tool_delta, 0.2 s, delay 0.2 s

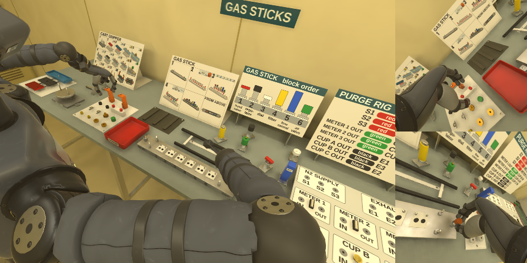R 188 603 419, -1 100 0, 78 0 63, 10, tips 15 35 124, 23 61 125, 6 59 126, -10 43 56, -22 42 51. L -395 486 800, 0 100 0, -71 -1 -71, 43, tips 15 -18 125, 23 -76 126, 6 -75 125, -10 -40 66, -21 -39 59. Base. Camera 1520, 5 66 75, 100 -8 0

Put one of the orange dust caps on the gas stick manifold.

R499500506500499500490t501508497i499497499m500496498r500500500l501500500 L500500500t499499500i500500500l500500500 B500500500
